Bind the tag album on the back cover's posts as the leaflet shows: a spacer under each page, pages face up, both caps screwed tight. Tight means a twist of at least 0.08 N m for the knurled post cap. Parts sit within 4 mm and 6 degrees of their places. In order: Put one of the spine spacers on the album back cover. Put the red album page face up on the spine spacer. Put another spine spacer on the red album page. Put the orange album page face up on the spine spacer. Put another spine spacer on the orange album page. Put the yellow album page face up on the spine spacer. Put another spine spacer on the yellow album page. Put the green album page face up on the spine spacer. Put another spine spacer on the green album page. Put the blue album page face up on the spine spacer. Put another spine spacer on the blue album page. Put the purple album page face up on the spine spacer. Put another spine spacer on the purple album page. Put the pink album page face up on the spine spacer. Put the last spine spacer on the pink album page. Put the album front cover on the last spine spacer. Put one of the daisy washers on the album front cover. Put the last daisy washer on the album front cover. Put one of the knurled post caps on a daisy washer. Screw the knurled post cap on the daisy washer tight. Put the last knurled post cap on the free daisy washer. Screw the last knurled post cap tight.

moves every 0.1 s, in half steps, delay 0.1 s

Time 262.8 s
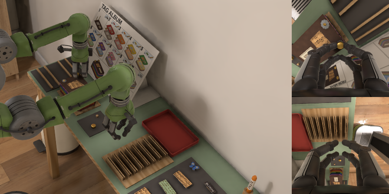C544 R499771481500600500419500441007t519488646i518512647m482512647r482488647e433716441 L455792577500600500524500597012t519513646i518485646m482494646r482504646e390729533

L489500485500608500500
L486500488500610500500
L484498490500608500500
L486498494502590499500
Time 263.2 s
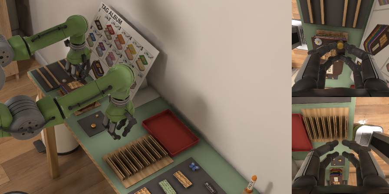C544 R499771481500600500419500441007t519488646i518512647m482512647r482488647e433716441 L453792574500600499588500548012t519513646i518485646m482494646r482504646e388732531

L488500495500566500500t499490496i500514495m500513493r500486493
L493498498500536500500t500497499i500505499m500505498r500495498
Lt500501500i500499500m500499500r500501500
Lt500501500i500499500m500499500
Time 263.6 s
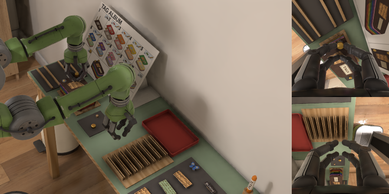C544 R499771481500600500419500441007t519488646i518512647m482512647r482488647e433716441 L451792573500600500600500508014t519514646i518484647m482493646r482505646e387733530

Lt500502500i500499500m500499500r500502500
Lt500502500i500498500m500498500r500502500
Lt500506500i500494500m500493500r500507500
Lt500505500i500493500m500490500r500512500
Lt500502500i500496500m500491500r500511500
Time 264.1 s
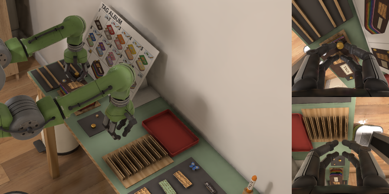C544 R499771481500600500419500441007t519488646i518512647m482512647r482488647e433716441 L451792573500600500600500508023t519519647i518480647m482488646r482510646e387733530

Li500499500m500494500r500508500
Li500503500
hold
L497500499500496500500
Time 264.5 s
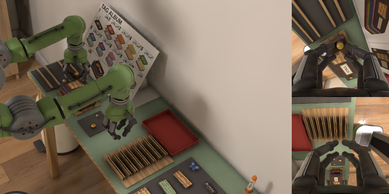C544 R499771481500600500419500441007t519488646i518512647m482512647r482488647e433716441 L451792573500600500600500508025t519520647i518478647m482481646r482519646e387733530

L502498499500474500500
L507498502500448500500
L510498505500422500500
L511498507500400500500
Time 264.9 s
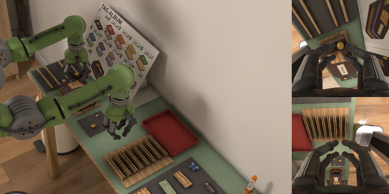C544 R499771481500600500419500441007t519488646i518512647m482512647r482488647e433716441 L453792574500600500590500544024t519520647i518480647m482481646r482520646e388732531

L511498509500392500500
L510498512500390500500
L505498515500390500500
L501498516500390500500
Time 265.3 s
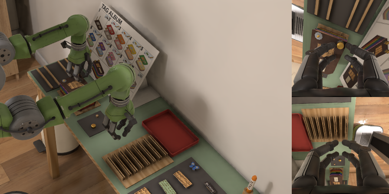C544 R499771481500600500419500441007t519488646i518512647m482512647r482488647e433716441 L455792576500600500537500593024t519520647i518480647m482481646r482520646e391728533

L499498515500390500500
L496498514500390500500
L492500513500390500500
L489500512500390500500
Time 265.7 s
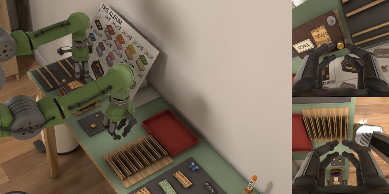C544 R499771481500600500419500441007t519488646i518512647m482512647r482488647e433716441 L454792580500600500447501585024t519520647i518480647m482481646r482520646e391725535

L487498511500390500500
L484498509500390500500
L483498505500390500500
L482498502500392500500
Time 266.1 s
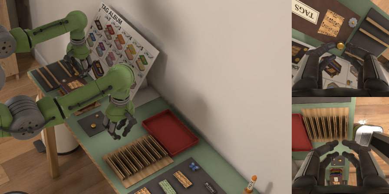C544 R499771481500600500419500441007t519488646i518512647m482512647r482488647e433716441 L451792582501600500401501517024t519520647i518480647m482481646r482520646e390723535

L482498497500390500500
L483500493500390500500
L484500488498390501500
L486498488498390501500
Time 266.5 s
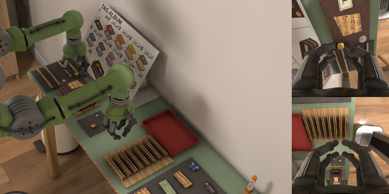C544 R499771481500600500419500441007t519488646i518512647m482512647r482488647e433716441 L448792581500600500415500447024t519520647i518480647m482481646r482520646e387721534

L489498487500390500500
L491498484500390500500
L495500483500390500500
L498500482500390500500
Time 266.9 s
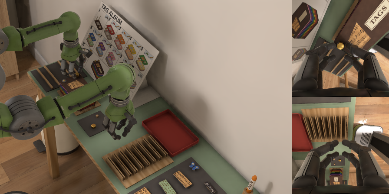C544 R499771481500600500419500441007t519488646i518512647m482512647r482488647e433716441 L446792578501600500494500400024t519520647i518480647m482481646r482520646e385718531

L503498482500390500500
L503498484498390501500
L508498485498390501500
L511498488500394500500
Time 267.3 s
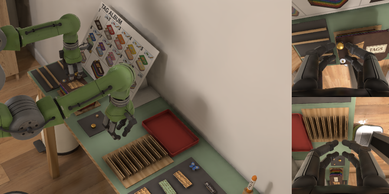C544 R499771481500600500419500441007t519488646i518512647m482512647r482488647e433716441 L447792575500600500562499422024t519520647i518480647m482481646r482520646e385715531

L510498493500412500500
L508498493500434500500t500497500i500503500m500502500r500498500
L503498495500464500500t500495500i500505500m500504500r500496500
L499500498500488500500i500505500
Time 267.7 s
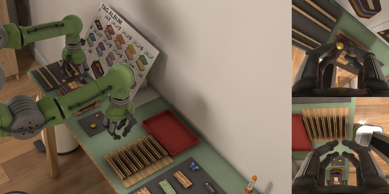C544 R499771481500600500419500441007t519488646i518512647m482512647r482488647e433716441 L449792573500600500596500472019t519517647i518482647m482482646r482518646e387712531

Lt500495500i500505500m500504500r500496500
Lt500495500i500500499m500504500r500496500
Lt499500500m500504501r500496501
Li500500499m500504500r500496500
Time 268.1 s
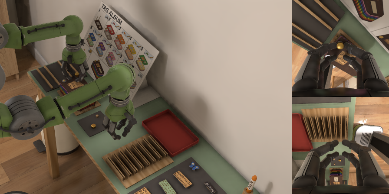C544 R499771481500600500419500441007t519488646i518512647m482512647r482488647e433716441 L449792573500600500596500473015t519514647i518483647m482486646r482514646e387712531

Lt500501499m500505500r500495500
Li500500501m500506500r500494500
hold
Lm500505500r500495500
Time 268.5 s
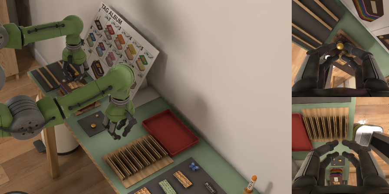C544 R499771481500600500419500441007t519488646i518512647m482512647r482488647e433716441 L449792573500600500596500472017t519515646i518482647m482492647r482508647e387712531

L497498499t500497499i500505498m500504498r500496498
Lt500491497i500513495m500512494r500488494
L497498499500504500500t500486495i500520492m500518490r500482490
L494498502500526500500t500486494i500520492m500519490r500481490
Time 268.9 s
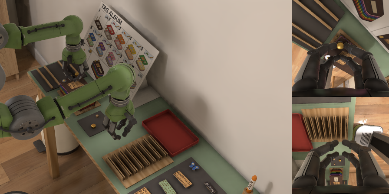C544 R499771481500600500419500441007t519488646i518512647m482512647r482488647e433716441 L449792573500600500595500469012t519513646i518485646m482495646r482505646e387713531

L490498503500552500500
L487498504502578499500
L486498509502598499500
L487498512500608500500
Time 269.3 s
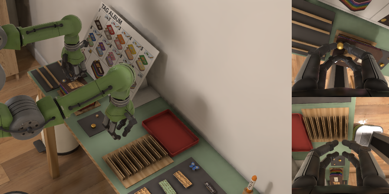C544 R499771481500600500419500441007t519488646i518512647m482512647r482488647e433716441 L447792575500600500566500425012t519513646i518485646m482495646r482505646e385714530

L490498514500612500500
L494498514500610500500
L499498515500610500500
L500498515500610500500
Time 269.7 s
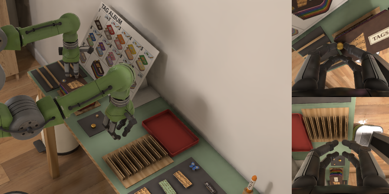C544 R499771482500600500419500441007t519488646i518512647m482512647r482488647e433716441 L446792578500600500488500401012t519513646i518485646m482495646r482505646e385717532

L504498513500610500500
L506498513500610500500
L510498512500610500500
L513498508499612498500
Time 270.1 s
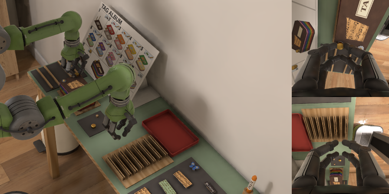C544 R499771481500600500419500441007t519488646i518512647m482512647r482488647e433716441 L448792581500600500413500451012t519513646i518485646m482495646r482505646e388719534

L514498504499612498500
L513498502500610500500
Re503498501 L514498498502610499500e512516505
L515498493502610499500
